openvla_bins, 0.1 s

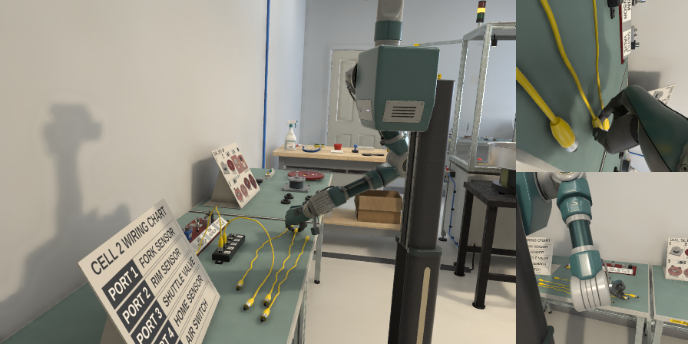R 151 227 1640, 13 58 81, -98 -7 20, 2, tips 15 35 123, 16 59 124, 7 45 62, -10 43 56, -22 42 50. Base. Camera 535, 3 -98 -18

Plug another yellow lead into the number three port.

128 128 128 128 128 128 0 128 128 128 128 128 128 128 128 128 128 128 128 128 128 128 128 128 128
